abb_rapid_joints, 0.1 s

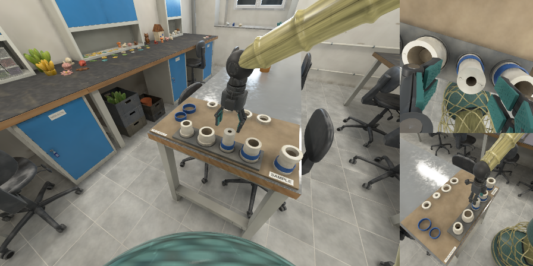R joints 153 22 31 119 -40 -53 75, 610 -114 1028, 1 1 -100, -46 -89 -2, 79. Torso joints 546. Base. Camera 133 0 1401, 74 1 -67, 2 -100 0
MoveAbsJ [153.4,22.0,31.0,118.9,-40.0,-53.2,74.9], vmax, fine, tool0;
g_MoveTo 78.9;
Set_torso [545.9];
Set_base [0.0,0.0,0.0];

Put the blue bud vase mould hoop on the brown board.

MoveAbsJ [154.0,22.5,30.3,120.1,-40.2,-53.3,74.9], vmax, fine, tool0;
Set_torso [544.9];
Set_base [-0.1,0.0,0.0];
